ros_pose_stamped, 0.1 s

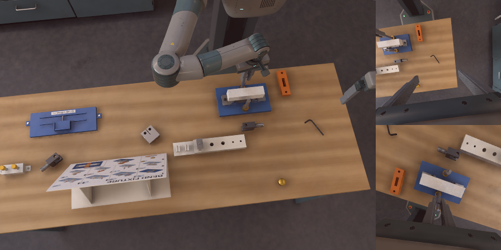R 407 -80 139, 0 0 -100, 18 -98 0, 15. L 644 249 376, 0 0 -100, 0 100 0, 128. Base. Camera 1017 -410 1413, -32 4 -95, 12 99 0
right_pose: {position: {x: 0.4071, y: -0.0800, z: 0.1389}, orientation: {x: -0.996, y: -0.092, z: 0.001, w: 0.001}}
right_gripper: {position: 0.0151}
left_pose: {position: {x: 0.6443, y: 0.2492, z: 0.3762}, orientation: {x: 0.000, y: -1.000, z: 0.000, w: 0.001}}
left_gripper: {position: 0.1280}
base: {forward: 0.0000, left: 0.0000, turn_left: 0.000}

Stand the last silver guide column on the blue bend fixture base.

right_pose: {position: {x: 0.4072, y: -0.0795, z: 0.1342}, orientation: {x: -0.996, y: -0.092, z: 0.001, w: 0.001}}
right_gripper: {position: 0.0001}
left_pose: {position: {x: 0.6441, y: 0.2493, z: 0.3763}, orientation: {x: 0.000, y: -1.000, z: 0.000, w: 0.001}}
base: {forward: 0.0002, left: -0.0002, turn_left: 0.000}
